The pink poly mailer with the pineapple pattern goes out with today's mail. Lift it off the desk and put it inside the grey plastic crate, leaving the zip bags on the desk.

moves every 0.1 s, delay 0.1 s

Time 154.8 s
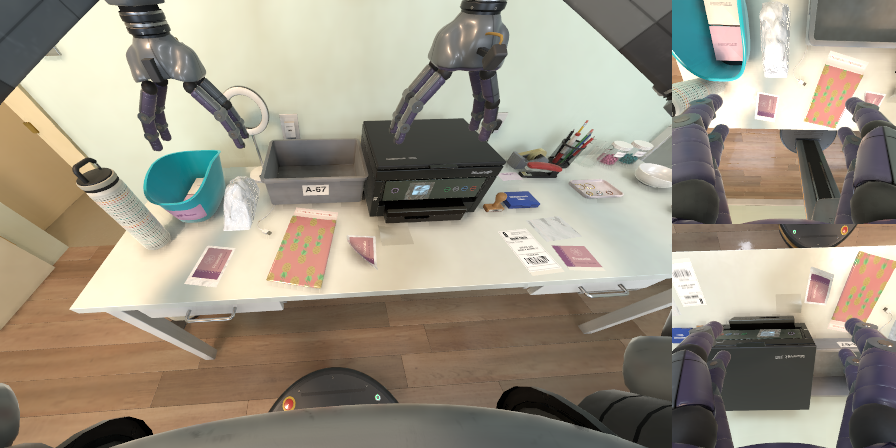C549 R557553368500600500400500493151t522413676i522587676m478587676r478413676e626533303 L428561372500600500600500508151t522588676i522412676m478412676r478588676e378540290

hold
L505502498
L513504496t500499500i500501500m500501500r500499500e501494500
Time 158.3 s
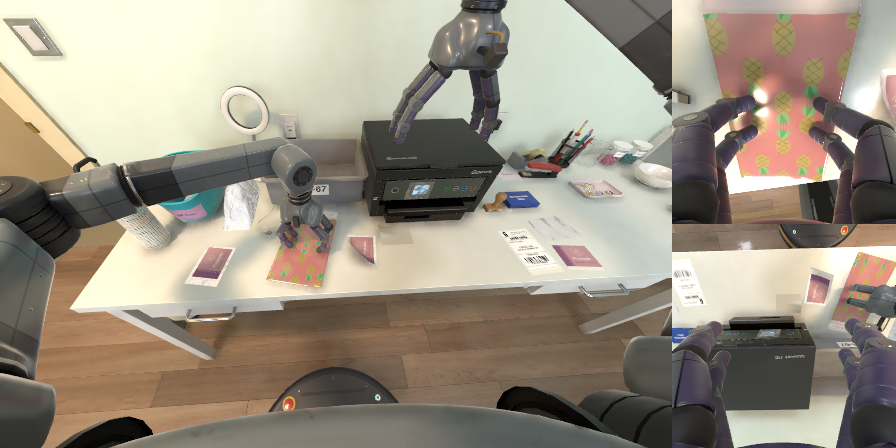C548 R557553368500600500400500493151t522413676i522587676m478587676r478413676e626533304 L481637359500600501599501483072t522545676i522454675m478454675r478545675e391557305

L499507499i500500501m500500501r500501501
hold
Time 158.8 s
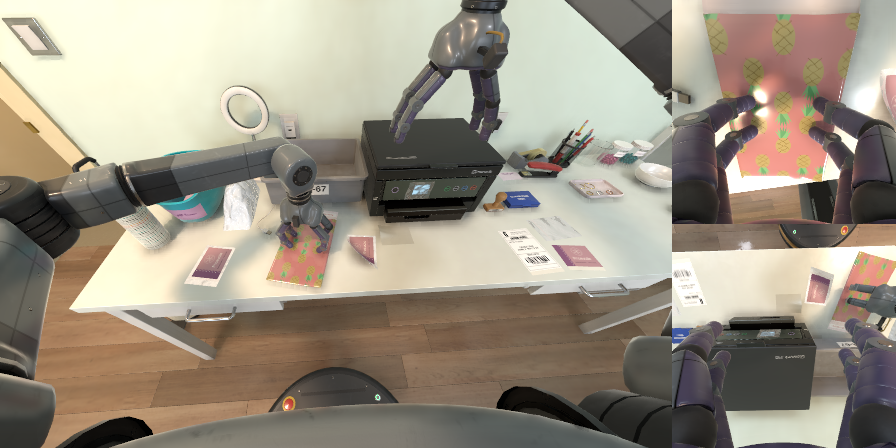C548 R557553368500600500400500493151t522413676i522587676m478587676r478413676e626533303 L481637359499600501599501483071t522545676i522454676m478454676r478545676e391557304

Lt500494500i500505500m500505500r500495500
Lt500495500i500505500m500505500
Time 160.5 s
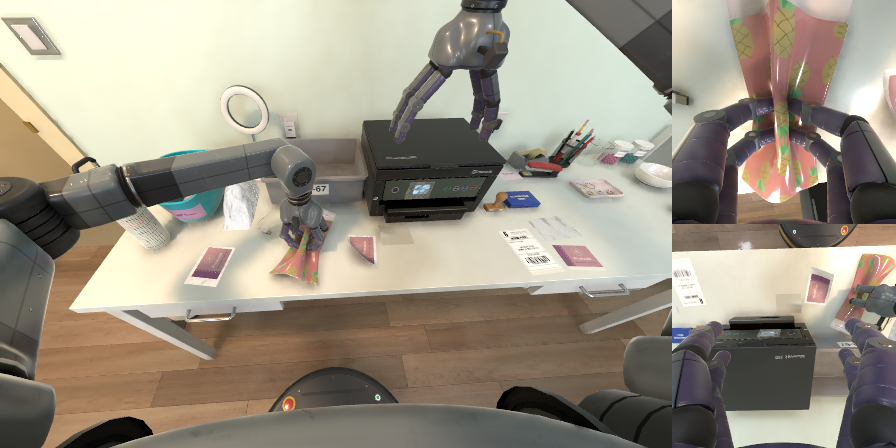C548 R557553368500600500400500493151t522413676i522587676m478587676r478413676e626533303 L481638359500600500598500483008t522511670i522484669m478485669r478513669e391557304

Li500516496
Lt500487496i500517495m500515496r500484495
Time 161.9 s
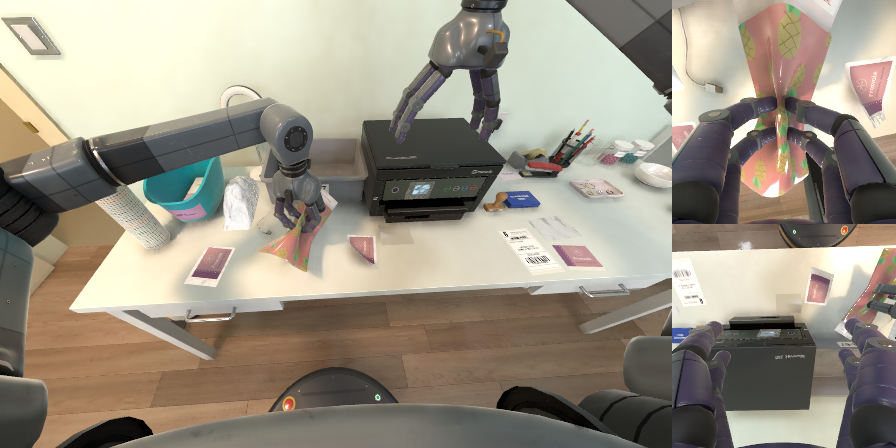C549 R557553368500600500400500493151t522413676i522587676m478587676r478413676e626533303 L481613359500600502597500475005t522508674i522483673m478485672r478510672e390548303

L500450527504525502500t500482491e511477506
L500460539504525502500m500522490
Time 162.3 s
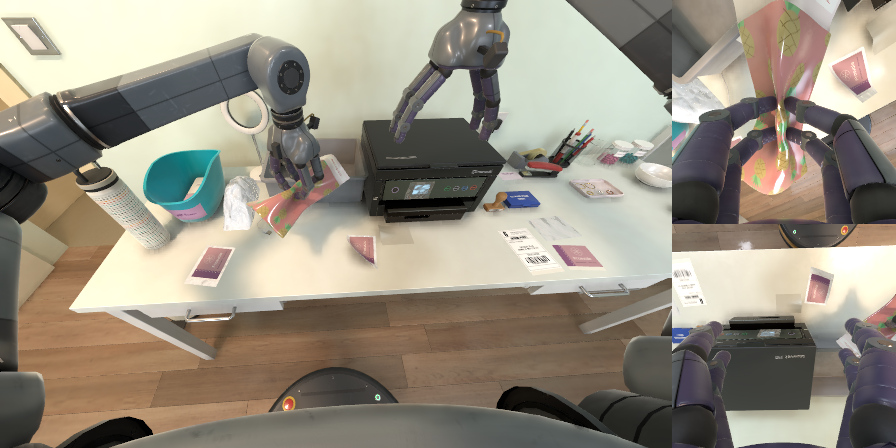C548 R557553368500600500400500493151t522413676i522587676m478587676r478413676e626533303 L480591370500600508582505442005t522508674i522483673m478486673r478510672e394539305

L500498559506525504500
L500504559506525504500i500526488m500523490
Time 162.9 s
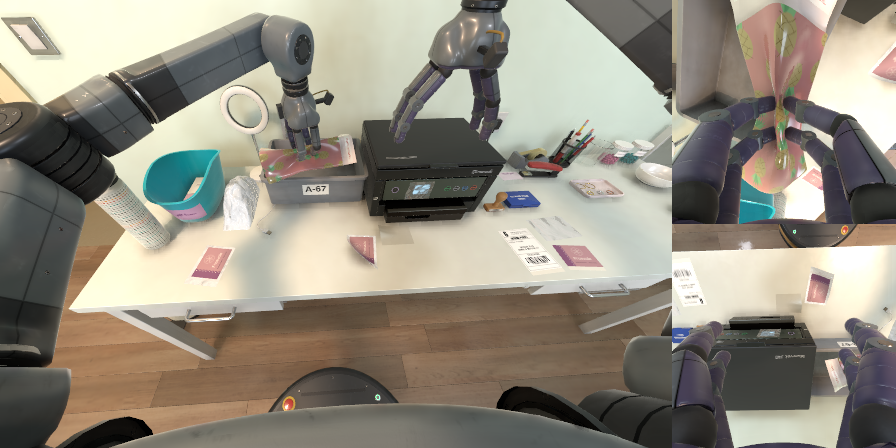C549 R557553368500600500400500493151t522413676i522587676m478587676r478413676e626533303 L480589412499598519534518408005t522507674i522483674m478486673r478510672e417539318

L500507553506520505500
L500506545505515504500
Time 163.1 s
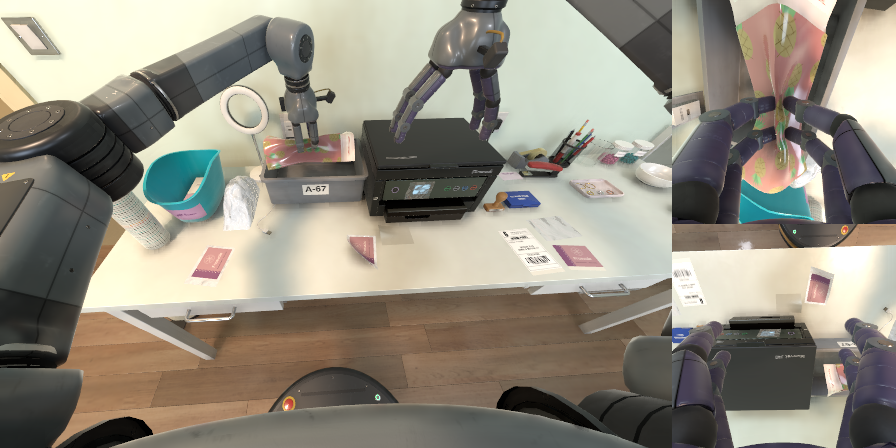C549 R557553368500600500400500493151t522413676i522587676m478587676r478413676e626533303 L480590421500598522520522404005t522507674i522483674m478486673r478510672e422539319

L500505534505509503500
L500503523504505502500
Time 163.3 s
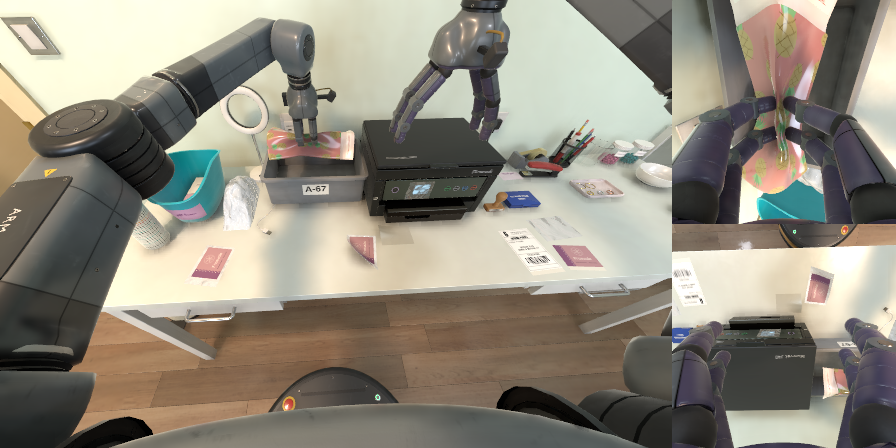C549 R557553368500600500400500493151t522413676i522587676m478587676r478413676e626533303 L479592433500597525506525403005t522507674i522483674m478486673r478509672e435540322

L499501512i500527488
hold
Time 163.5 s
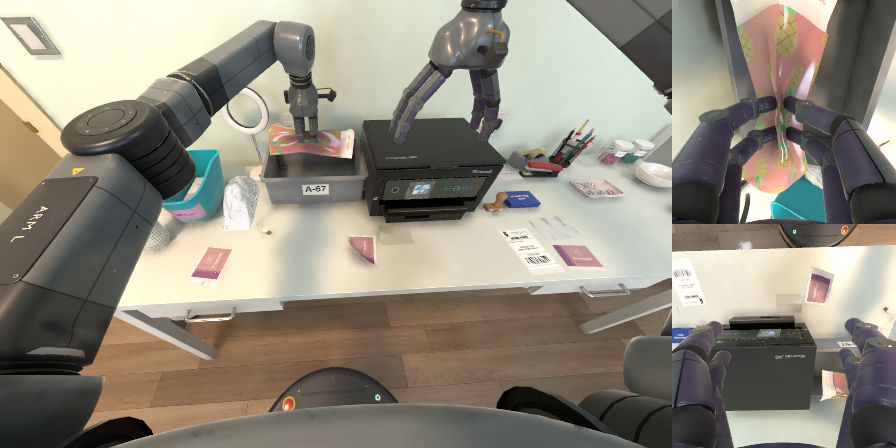C549 R557553368500600500400500493151t522413676i522587676m478587676r478413676e626533303 L479592436499597526504526403005t522507674i522483674m478486673r478509672e438540322

hold
hold
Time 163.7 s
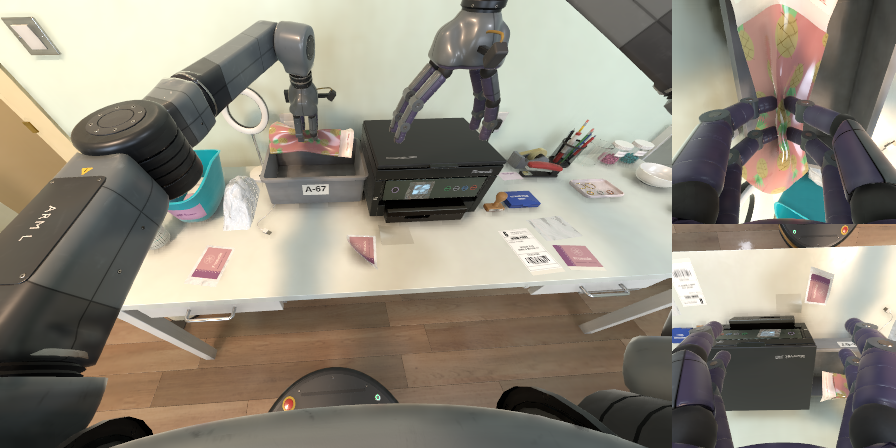C549 R557553368500600500400500493151t522413676i522587676m478587676r478413676e626533303 L479592438499596527503527404005t522507674i522483674m478486673r478509672e439541323

L500507500
L500515500
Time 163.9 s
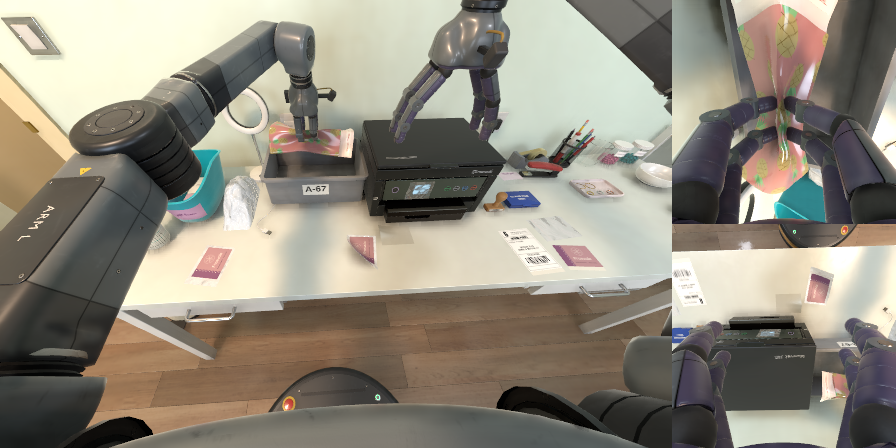C549 R557553368500600500400500493151t522413676i522587676m478587676r478413676e626533303 L479592438499596527503527404005t522507674i522483674m478486673r478509672e438541323

L500525500501500500500
L500532500
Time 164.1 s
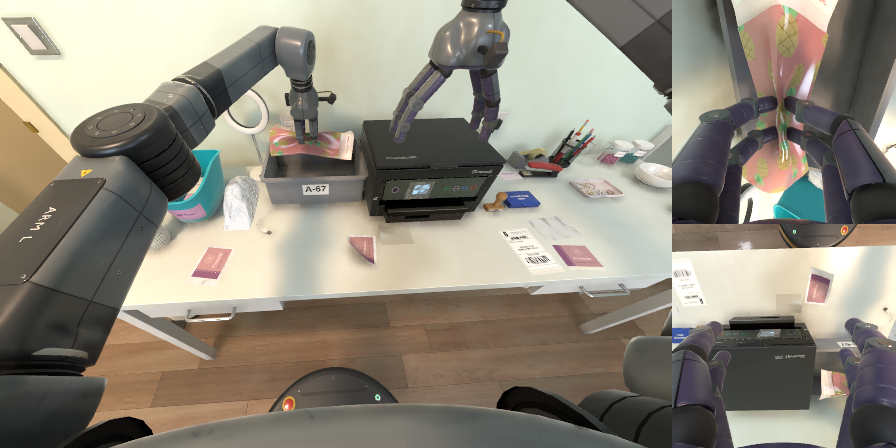C549 R557553368500600500400500493151t522413676i522587676m478587676r478413676e626533303 L479596438499596527503528404005t522507674i522483674m478486673r478509672e437543323

L500539500
L500543500
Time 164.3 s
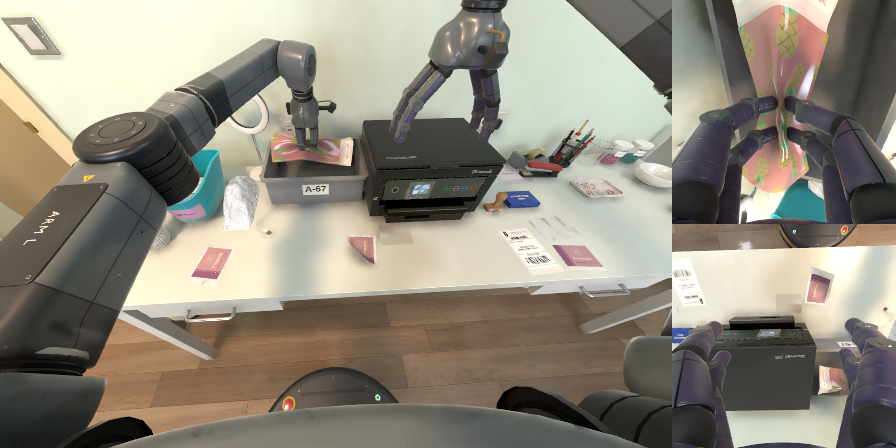C549 R557553368500600500400500493151t522413676i522587676m478587676r478413676e626533303 L479602438499596528504528404005t522507674i522483674m478486673r478509672e436545323

L500545500
L500544500
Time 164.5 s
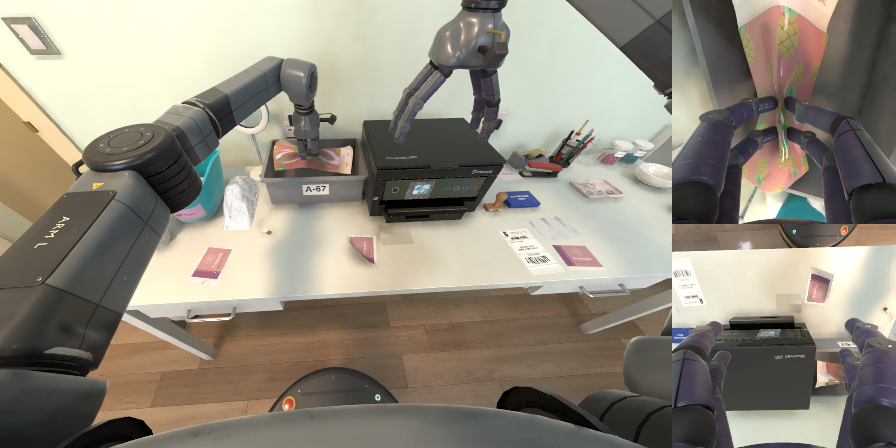C549 R557553368500600500400500493151t522413676i522587676m478587676r478413676e626533303 L479611438499596528504528404005t522507674i522483674m478486673r478509672e436549323

L500539500
L500533500
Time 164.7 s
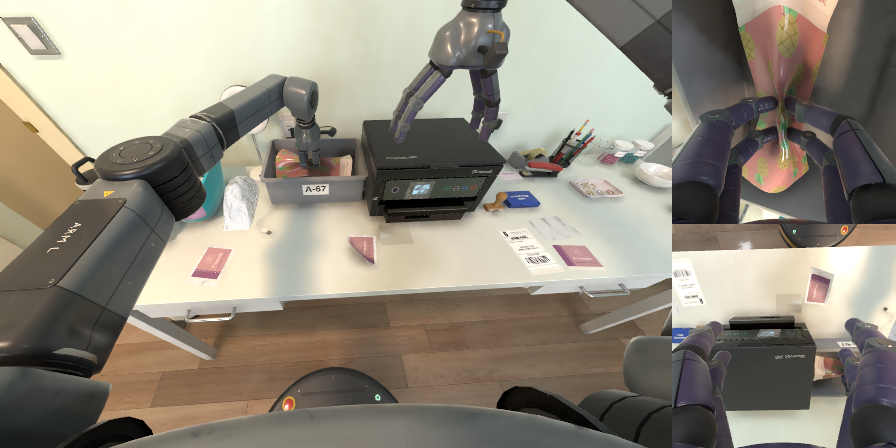C549 R557553368500600500400500493151t522413676i522587676m478587676r478413676e626533303 L479621438499596528504528404005t522507674i522483674m478486673r478509672e436553323

L500524500
L500516500
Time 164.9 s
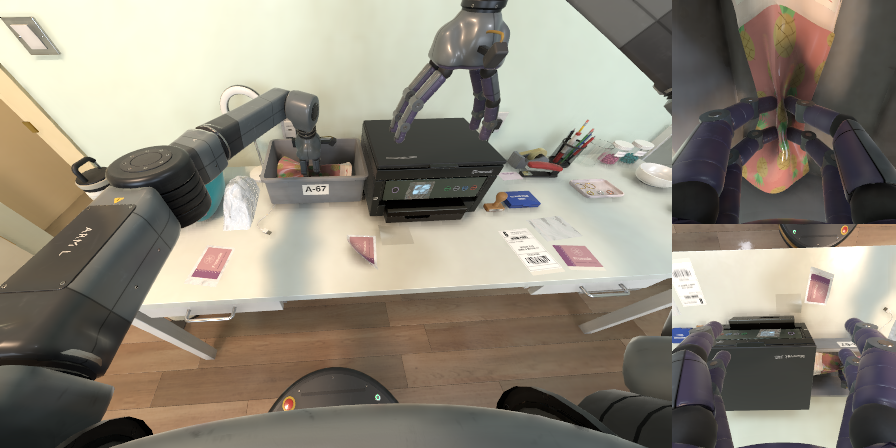C549 R557553368500600500400500493151t522413676i522587676m478587676r478413676e626533303 L479629438499596528504528404005t522507674i522483674m478486673r478509672e437557323

L500507500
hold
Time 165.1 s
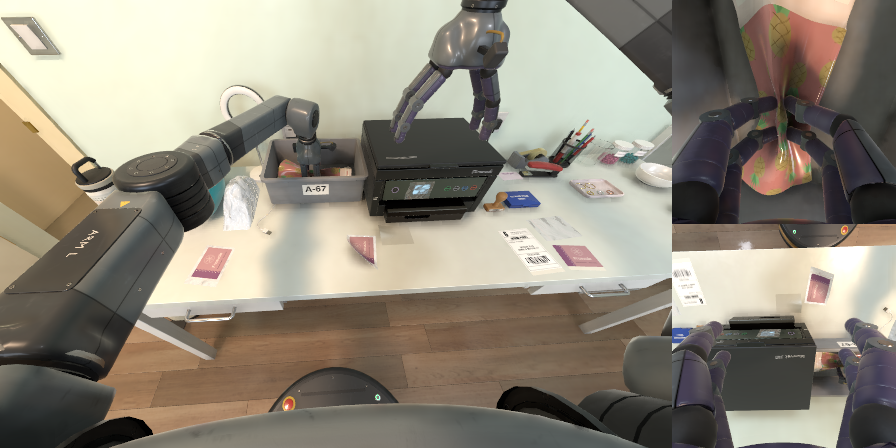C549 R557553368500600500400500493151t522413676i522587676m478587676r478413676e626533303 L479632438499596528504528404005t523507674i522483674m478486673r478509672e437559323

hold
hold
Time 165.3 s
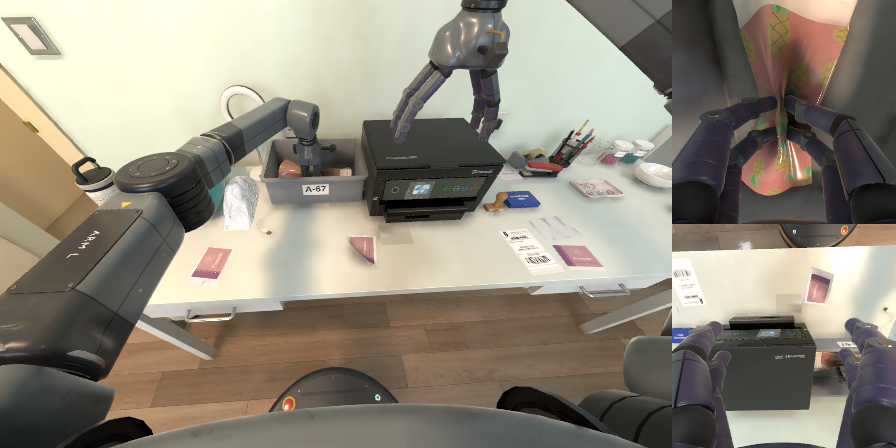C549 R557553368500600500400500493151t522413676i522587676m478587676r478413676e626533303 L479633438499596528504528404005t523507674i522483674m478486673r478509672e437559323

L500496500t500484491i500524489m500520490r500481490
L500492500t500503499i500506497m500502498r500500499
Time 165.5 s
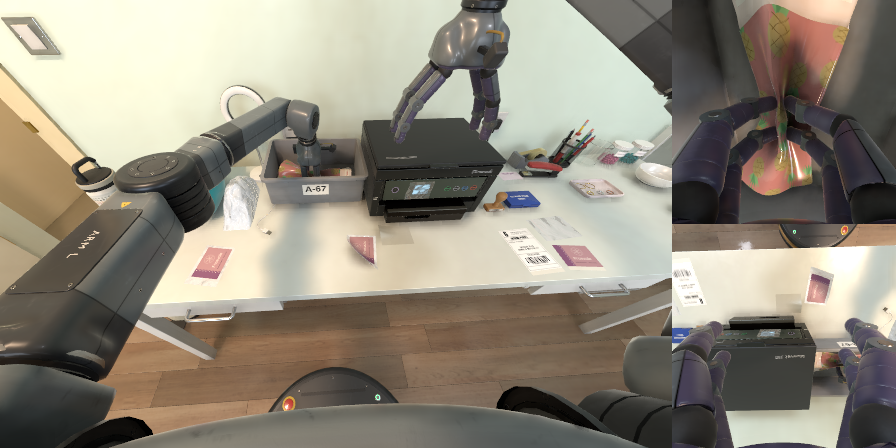C549 R557553368500600500400500493151t522413676i522587676m478587676r478413676e626533303 L479633438499596528503528404005t523507674i522483674m478486673r478509672e437559323

L500489500t500524502i500479502m500476503r500528504
L500488500t500540502i500465502m500463503r500539504
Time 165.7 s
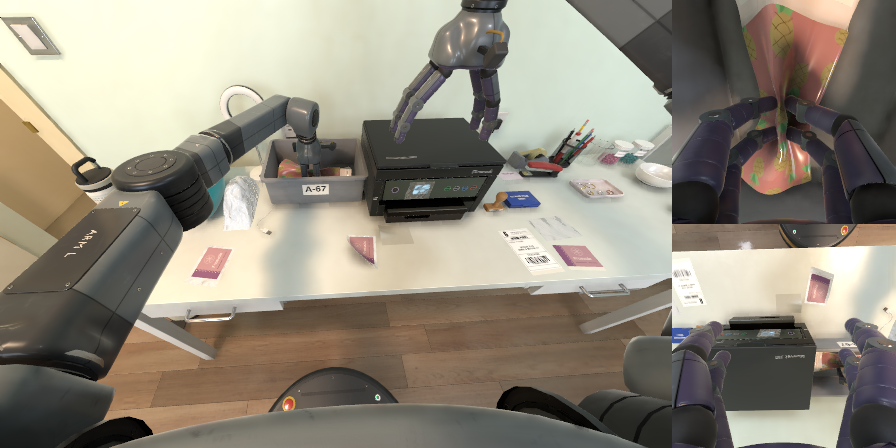C549 R557553368500600500400500493151t522413676i522587676m478587676r478413676e626533303 L479631438499596528503528404008t523510674i522483674m478484673r478511673e437558323

L500480500t499539502i500461502m500461502r500544502
L500471500t500526499i500477500m500478500r500524500
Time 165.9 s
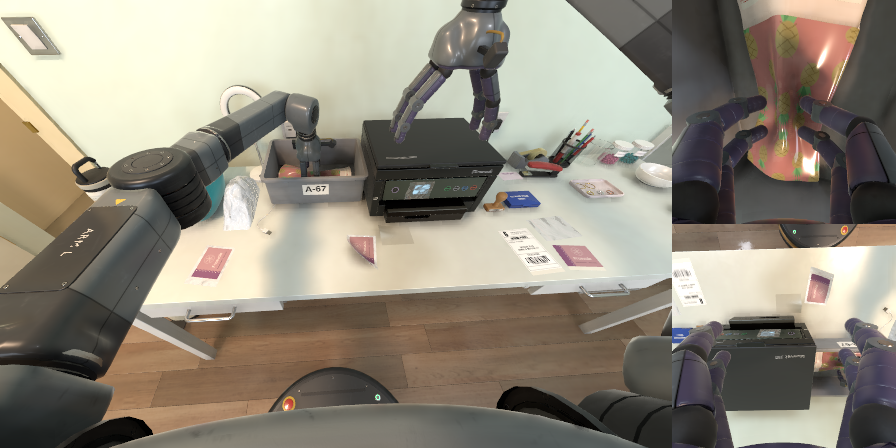C549 R557553368500600500400500493151t522413676i522587676m478587676r478413676e626533303 L479628438499596528503528404056t523536677i522461676m478461676r478537677e436557323

L500460500t500510499i500493499m500493499r500509499
L500452499t500502500
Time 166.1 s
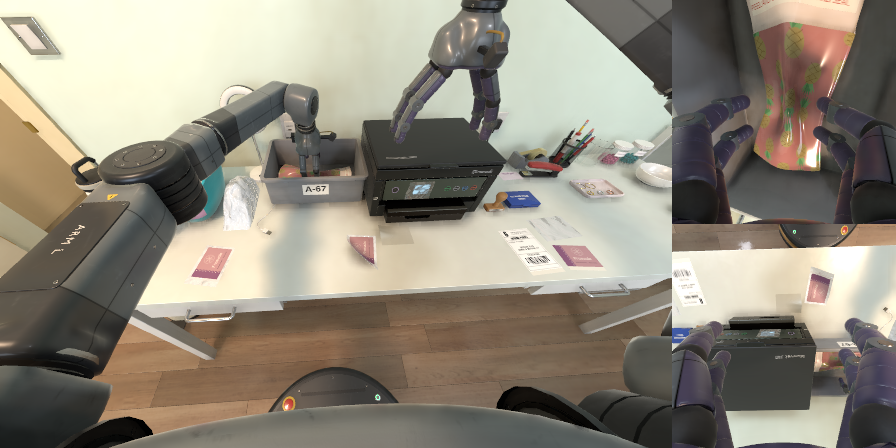C549 R557553368500600500400500493151t522413676i522587676m478587676r478413676e626533303 L479618438499596528503528404087t522553676i522446676m478447676r478553676e435552323

L500449498t500499500m500501500
L500448496
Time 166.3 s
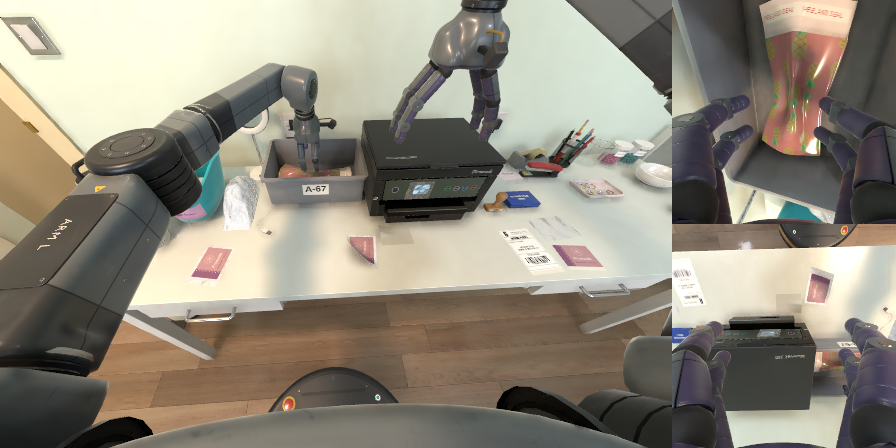C549 R557553368500600500400500493151t522413676i522587676m478587676r478413676e626533303 L479607438499596528503528404086t522552676i522447675m478448676r478552676e435547323

L500449492
L501451487
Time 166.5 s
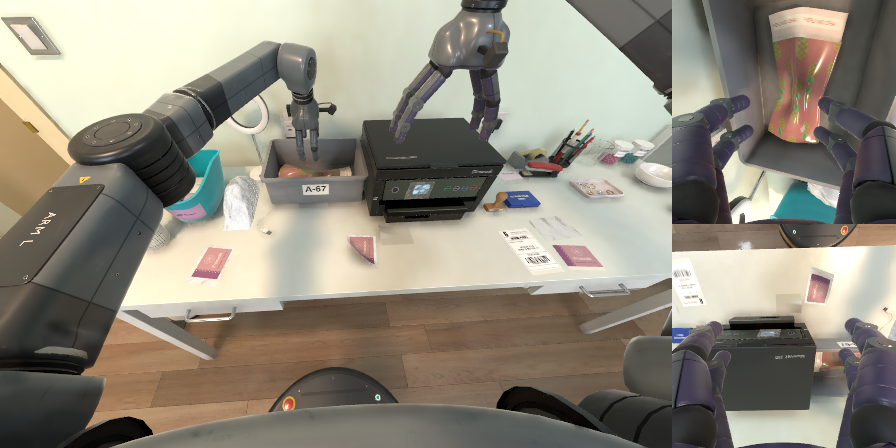C549 R557553368500600500400500493151t522413676i522587676m478587676r478413676e626533303 L479596436499596528503528404085t522552676i522448675m478448676r478552676e434542322

L501457483
L500464482
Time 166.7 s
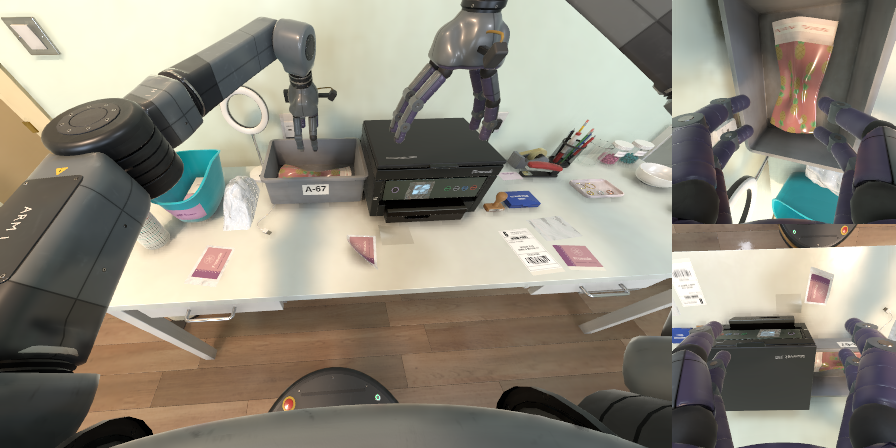C549 R557553368500600500400500493151t522413676i522587676m478587676r478413676e626533303 L480588434499596529503529404085t522552676i522448675m478448676r478552676e432540322

L501474485
L501484490
